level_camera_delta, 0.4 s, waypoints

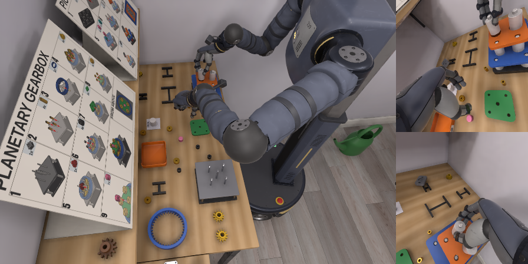R 37 748 834, -18 93 -31, -63 14 77, 20, tips 15 28 124, 24 63 126, 6 64 125, -10 42 56, -22 42 51. L -18 786 637, 0 100 0, 63 0 -77, 40, tips 15 -19 124, 23 -74 125, 7 -73 125, -10 -40 66, -21 -39 60. Base. Camera 1710, 2 83 56, 100 -3 0

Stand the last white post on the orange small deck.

R500504500503499494485t501511497i499492498m500496498r501499501l501499501 L500500499500499500501t500500500i500500500r500500500l499500499 B500500500
